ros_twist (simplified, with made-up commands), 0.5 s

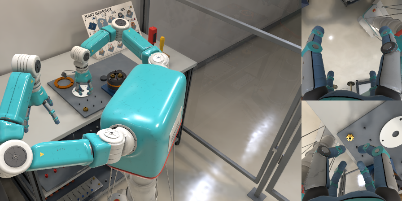R 392 -151 993, 0 0 -100, -24 -97 1, 38, tips 0 -26 123, 25 0 123, 0 25 123, -25 0 123. L 322 270 1204, 0 0 -100, 0 -100 0, 126, tips 0 73 123, 73 0 123, 0 -73 123, -73 0 123. Base. Camera -265 888 1947, 21 -74 -64, -94 -33 6

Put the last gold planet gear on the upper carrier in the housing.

right_twist: {linear: {x: 0.001, y: 0.013, z: -0.140}, angular: {x: 0.00, y: 0.00, z: 0.04}}
right_gripper: {position: 0.038}
right_thumb: {thumb_x: 0.000, thumb_y: 0.000, thumb_z: 0.000}
right_index: {index_x: 0.000, index_y: 0.000, index_z: 0.000}
right_middle: {middle_x: 0.000, middle_y: 0.000, middle_z: 0.000}
right_ring: {ring_x: 0.000, ring_y: 0.000, ring_z: 0.000}
left_twist: {linear: {x: 0.000, y: 0.000, z: 0.000}, angular: {x: 0.00, y: 0.00, z: 0.00}}
left_gripper: {position: 0.126}
left_thumb: {thumb_x: 0.000, thumb_y: 0.000, thumb_z: 0.000}
left_index: {index_x: 0.000, index_y: 0.000, index_z: 0.000}
left_middle: {middle_x: 0.000, middle_y: 0.000, middle_z: 0.000}
left_ring: {ring_x: 0.000, ring_y: 0.000, ring_z: 0.000}
cmd_vel: {linear: {x: 0.000, y: 0.000}, angular: {z: 0.000}}
